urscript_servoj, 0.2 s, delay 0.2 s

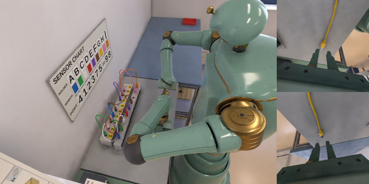R joints 81 34 -116 126 114 -135 60, 304 -249 58, 1 -58 -81, 100 1 0, 21. L joints 80 21 -110 120 113 -126 60, 304 139 57, 0 42 -91, -100 0 0, 25. Torso joints 323. Base. Camera 269 549 836, 20 -67 -72, -97 -24 -5
servoj([1.4219, 0.5982, -2.0227, 2.1938, 1.9825, -2.3625, 1.0524]) # right
rq_move(205) # right
servoj([1.4021, 0.3632, -1.9137, 2.0967, 1.9784, -2.1957, 1.0411]) # left
rq_move(197) # left
set_torso([0.323])
set_base([0.000, 0.000, 0.0000])

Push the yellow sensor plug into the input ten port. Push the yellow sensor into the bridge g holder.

servoj([1.3578, 0.5894, -2.0070, 2.1524, 1.9334, -2.3668, 1.0415]) # right
servoj([1.3564, 0.3752, -1.9191, 2.0693, 1.9169, -2.1841, 1.0110]) # left
set_torso([0.322])
